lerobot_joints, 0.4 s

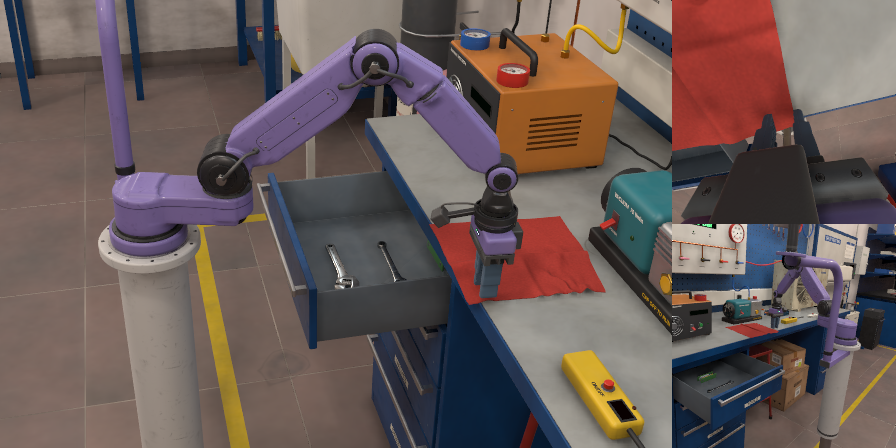R joints 16 0 45 92 3 43 -12, 539 -150 265, 1 3 -100, -10 -99 -3, 25. Camera 0 -1280 1136, 20 83 -53, 97 -23 1
{"j1.pos": 16.4, "j2.pos": -0.2, "j3.pos": 45.5, "j4.pos": 92.2, "j5.pos": 2.9, "j6.pos": 42.6, "j7.pos": -12.5, "grip.pos": 27}

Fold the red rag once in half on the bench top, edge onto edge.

{"j1.pos": 17.0, "j2.pos": -0.2, "j3.pos": 48.0, "j4.pos": 91.6, "j5.pos": 3.9, "j6.pos": 41.2, "j7.pos": -14.5, "grip.pos": 27}
